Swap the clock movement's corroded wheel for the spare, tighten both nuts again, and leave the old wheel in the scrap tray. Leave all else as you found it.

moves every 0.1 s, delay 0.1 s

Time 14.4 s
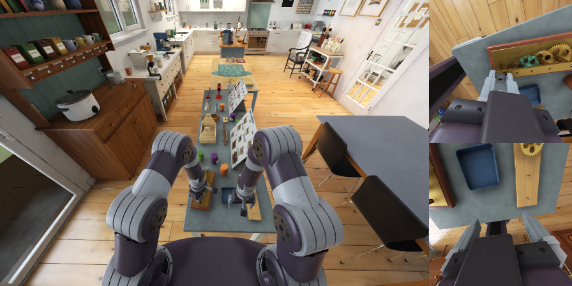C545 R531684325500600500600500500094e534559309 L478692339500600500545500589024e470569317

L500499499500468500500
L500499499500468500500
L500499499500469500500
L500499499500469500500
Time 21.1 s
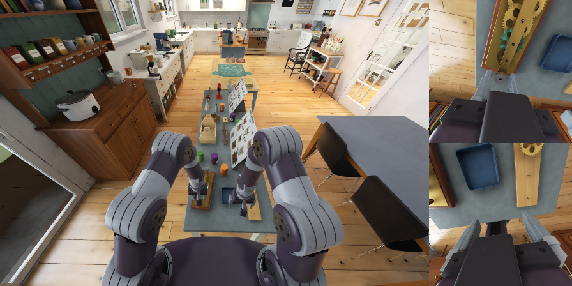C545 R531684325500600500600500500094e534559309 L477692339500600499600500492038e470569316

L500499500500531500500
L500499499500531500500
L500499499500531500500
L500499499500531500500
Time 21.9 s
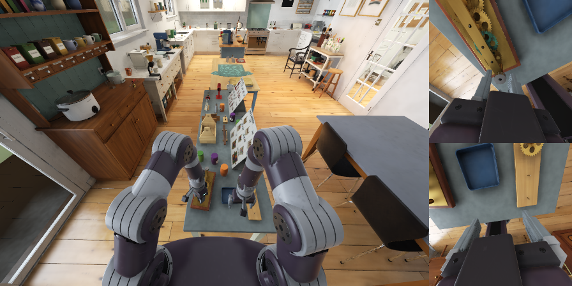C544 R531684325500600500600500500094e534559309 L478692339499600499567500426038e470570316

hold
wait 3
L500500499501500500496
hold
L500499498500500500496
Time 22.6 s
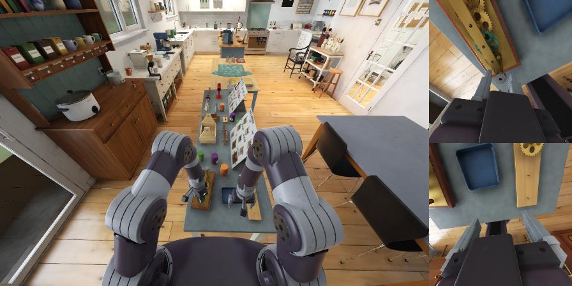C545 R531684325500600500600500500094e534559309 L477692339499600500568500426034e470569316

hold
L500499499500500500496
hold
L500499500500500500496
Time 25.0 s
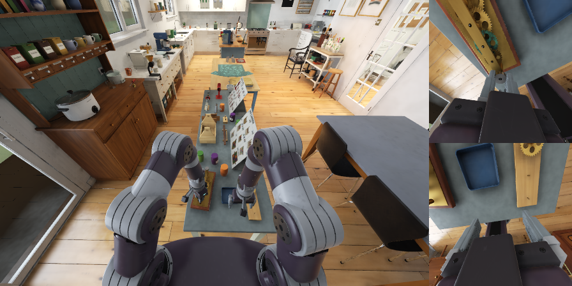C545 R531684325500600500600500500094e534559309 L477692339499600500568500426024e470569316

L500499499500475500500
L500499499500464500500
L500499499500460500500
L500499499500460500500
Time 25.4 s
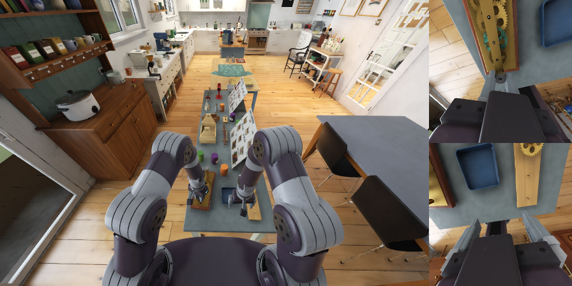C544 R531684325500600500600500500094e534559309 L477692339499600499590500457024e470569316

L500499499501459500500
L500499499501459500500
L500499500500460500500
L500499500500460500500
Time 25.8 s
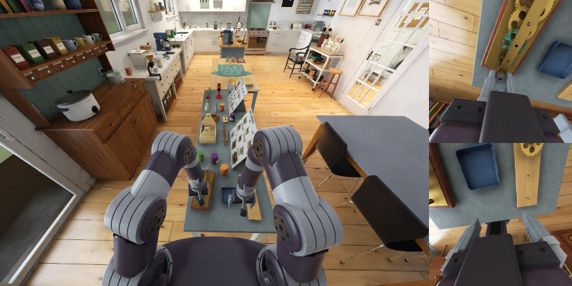C544 R531684325500600500600500500094e534559309 L477692339500600499599500516024e470569316

L500499500500459500500
L500499499500459500500
L500499499500460500500
L500499499500460500500
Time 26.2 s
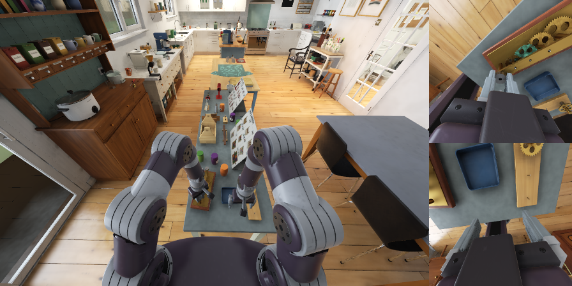C544 R531684325500600500600500500094e534559309 L478692339500600499573500569024e470569316

L500499499500460500500
L500499499500459500500
L500499499500459500500
L500499499500460500500
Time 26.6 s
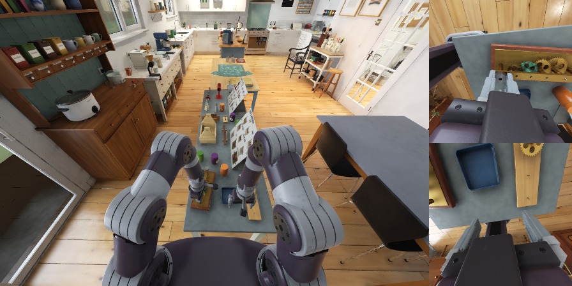C544 R531684325500600500600500500094e534559309 L478692339501600499522500598024e470569316

L500499499500459501500
L500499499500459501500
L500499499500459500500
L500499499500460500500
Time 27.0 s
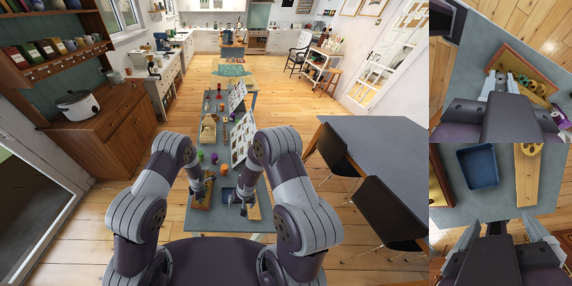C545 R531684325500600500600500500094e534559309 L478692339500600500463500593024e470569316

L500499499500469500500
L500499499500484500500
hold
hold
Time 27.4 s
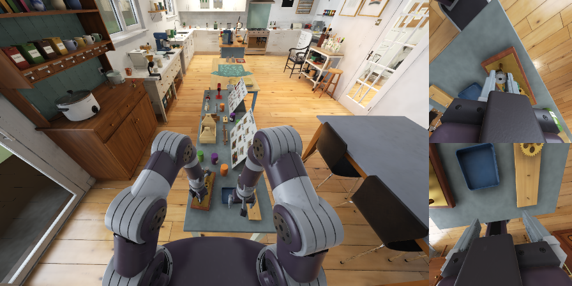C545 R531684325500600500600500500094e534559309 L478692339500600500432501573024e470569316

L500499499500500500500
hold
L500498499
hold
L500499499
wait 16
L500499499500500500515
L500499499500500500514
hold
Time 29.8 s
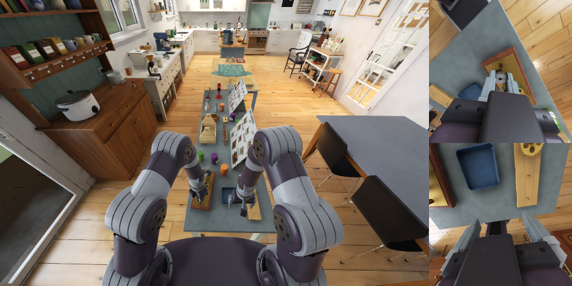C545 R531684325500600500600500500094e534559309 L478692339500600500432501573036e470569316

hold
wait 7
L500499499500507500500
L500499499500519500500
L500499499500528500500
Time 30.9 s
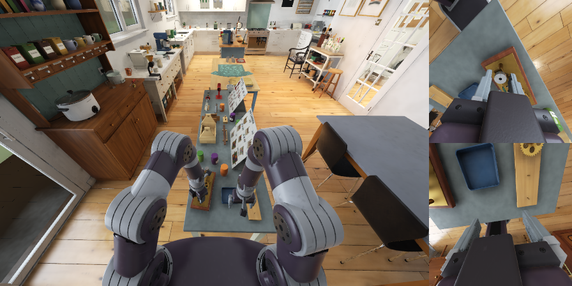C544 R531684325500600500600500500094e534559309 L478692339500600499435501576038e470569316

L499500499500531500500
L499500499500532500500
L499499499500531500500
L500499499500531500500
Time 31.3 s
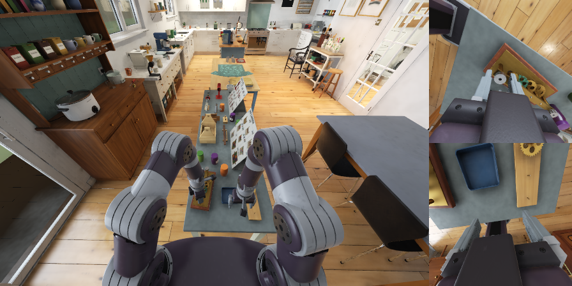C544 R531684325500600500600500500094e534559309 L478692339500600499473501596038e470569316

L500499499500532499500
L500499499500531499500
L500499499500531500500
L500499499500532500500
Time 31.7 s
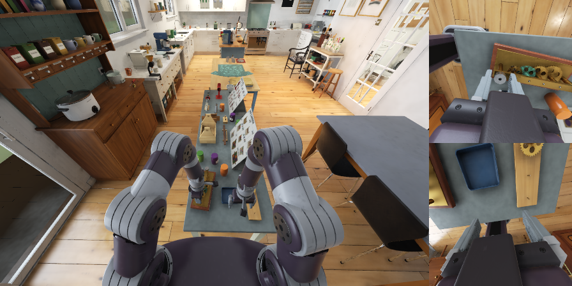C544 R531684325500600500600500500094e534559309 L477692339500600499519501598038e470569316

L500500499500532500500
L500500499500531500500
L500499499500531500500
L500499499500531500500
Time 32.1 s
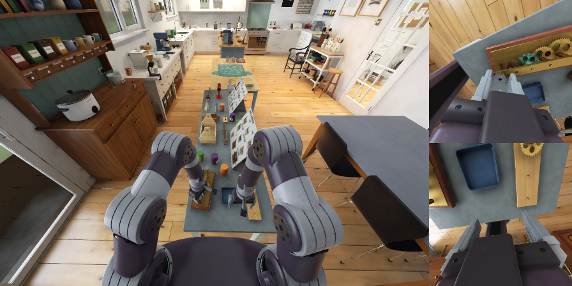C544 R531684325500600500600500500094e534559309 L478692339500600499562501579038e470569316

L499499499500531500500
L499499499500531500500
L500499499500531500500
L500499499500532500500
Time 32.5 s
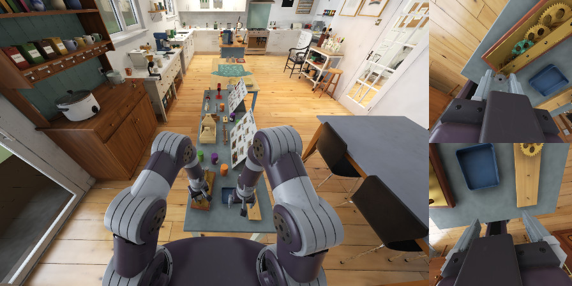C544 R531684325500600500600500500094e534559309 L477692339500600499590501543038e470569316

L500499499500532500500
L499499499500531500500
L499500499500531500500
L500500499500531500500
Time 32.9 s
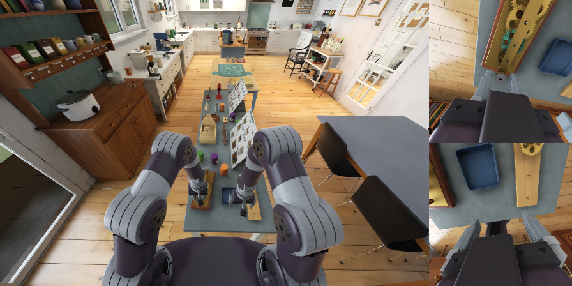C544 R531684325500600500600500500094e534559309 L477692339499600499600501498038e470569316

L500499499500531500500
L500499499500532500500
L500499499500531500500
L500499499500531500500
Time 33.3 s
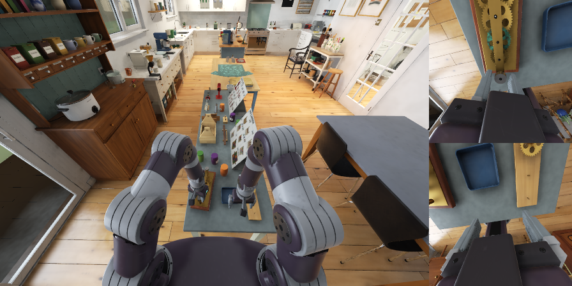C545 R531684325500600500600500500094e534559309 L477692339499600500588501453038e470569316

L500499499500524500500
L500499499500512500500
hold
hold
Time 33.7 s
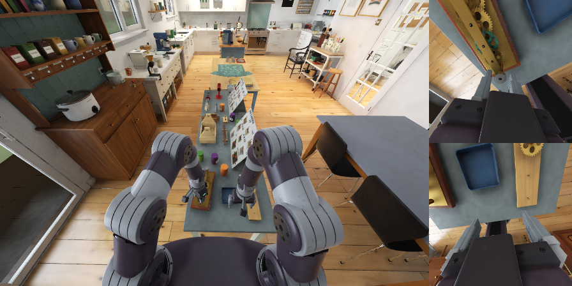C544 R531684325500600500600500500094e534559309 L477692339499600500568500427038e470569316

hold
L500500500
hold
hold
L500499499
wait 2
L500499499500501500496
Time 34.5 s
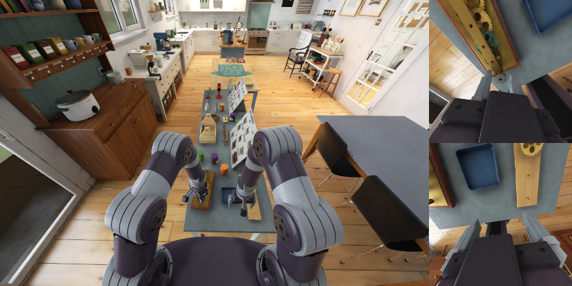C544 R531684325500600500600500500094e534559309 L477692339499600500568500427038e470569316

hold
L500499499500500499496
hold
L500499499501500500496
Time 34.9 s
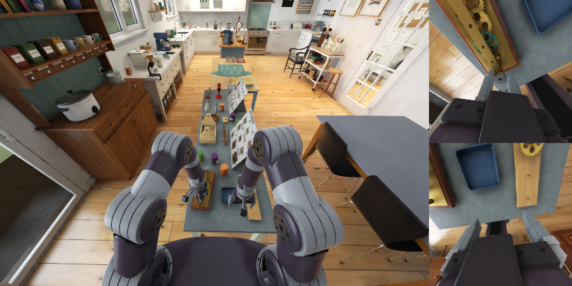C544 R531684325500600500600500500094e534559309 L478692339500600499568500427030e470569316

hold
L500500499500500500496
hold
hold
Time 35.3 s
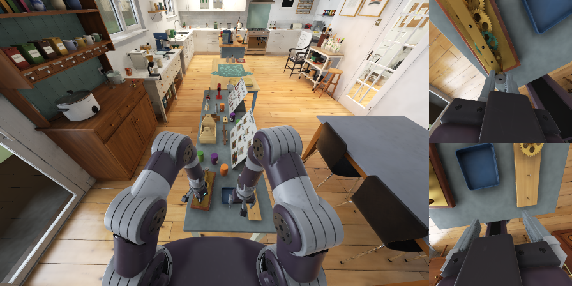C544 R531684325500600500600500500094e534559309 L478692339500600500568500427024e470569316

L499499499
L499499499500500500496
hold
hold
hold
L500499499
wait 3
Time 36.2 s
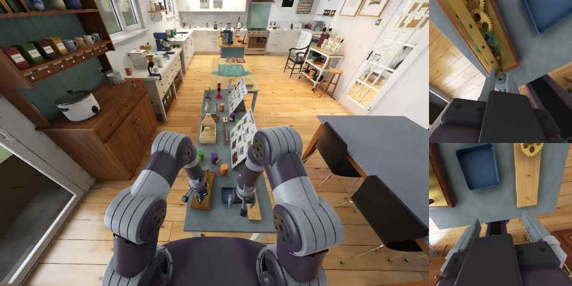C545 R531684325500600500600500500094e534559309 L478692339500600500568500427024e470569316

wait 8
L500499499500493500500
L500499499500481500500
L500499499500472500500
L500499499500469500500
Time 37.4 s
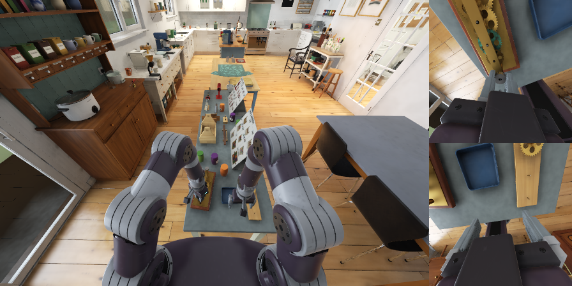C545 R531684325500600500600500500094e534559309 L478692339500600500580500440024e470569316

L499499499500468500500
L499499499500468500500
L500499499500475500500
L500499499500488500500
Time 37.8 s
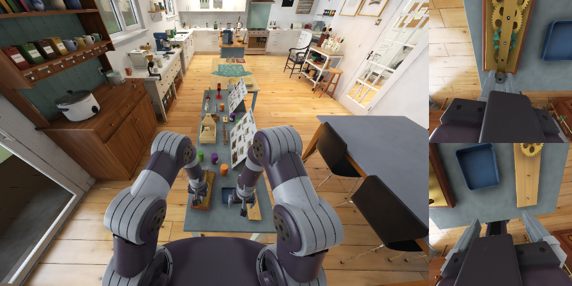C545 R531684325500600500600500500094e534559309 L477692339500600500598500482024e470569316

hold
hold
hold
hold
hold
L500498499
hold
L500499499
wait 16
L500499499500500500515
L500499499500500500514
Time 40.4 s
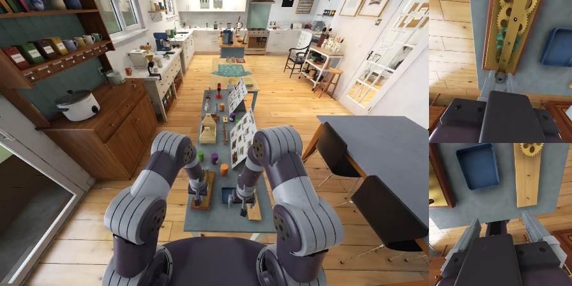C545 R531684325500600500600500500094e534559309 L478692339500600500599500487024e470569316

hold
hold
hold
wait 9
L500499499500500500496
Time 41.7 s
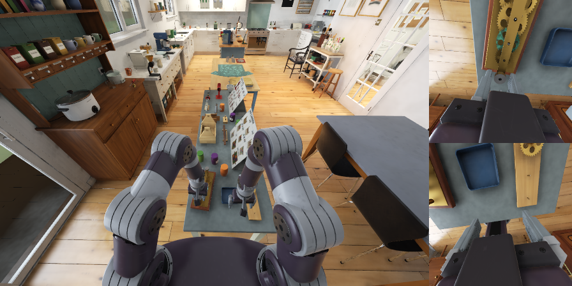C544 R531684325500600500600500500094e534559309 L478692339500600500599500487038e470569316

hold
L500499499500500500496
hold
L500500499500500500496
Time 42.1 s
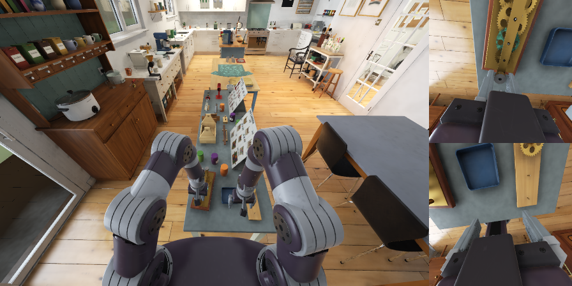C544 R531684325500600500600500500094e534559309 L478692339500600499599500487030e470569316

hold
L500499499500500500496
hold
L500499499501500500496
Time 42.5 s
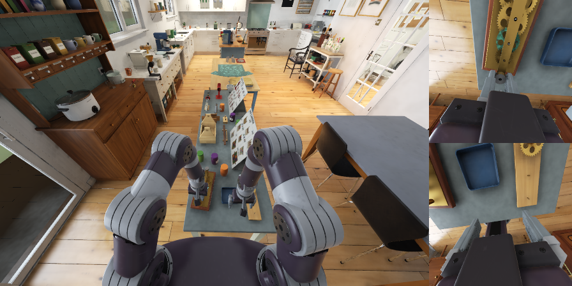C545 R531684325500600500600500500094e534559309 L478692339500600499599500487024e470569316

hold
hold
hold
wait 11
L500499499500496500500
